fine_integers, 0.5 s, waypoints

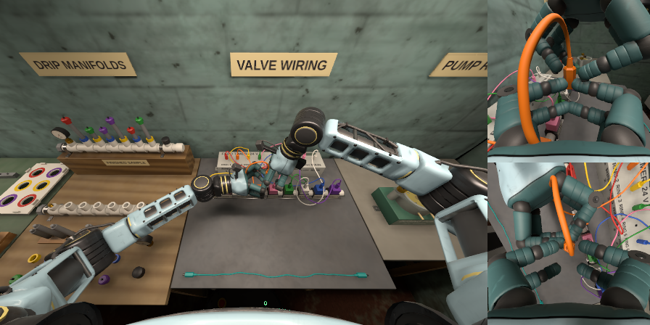R 446 -91 217, 9 23 -97, 95 -32 1, 22, tips 18 -19 109, 19 19 109, -19 19 109, -19 -19 109. L 454 -88 202, 20 -98 -2, -98 -20 1, 3, tips 19 11 108, 19 -9 108, -19 -4 108, -19 5 107. Base. Head 0 49. Camera 132 0 649, 66 0 -75, 0 -100 0
44633,-9100,21654,-24212,-17497,-3158,2185,1850,-1856,10898,1857,1949,10923,-1857,1891,10876,-1857,-1887,10900,45362,-8817,20166,13738,-11125,13370,326,1853,1060,10794,1857,-886,10839,-1857,-423,10767,-1857,452,10729,0,0,0,-12,8496

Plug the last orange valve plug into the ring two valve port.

44531,-9079,21597,-24304,-17515,-3063,1308,1849,-1491,10863,1857,1449,10923,-1857,1391,10876,-1857,-1388,10900,45342,-8880,20200,13744,-11131,13360,0,1853,-542,9198,1857,1411,8190,-1857,1764,8170,-1857,-1651,8230,23,-20,-1,-19,8498
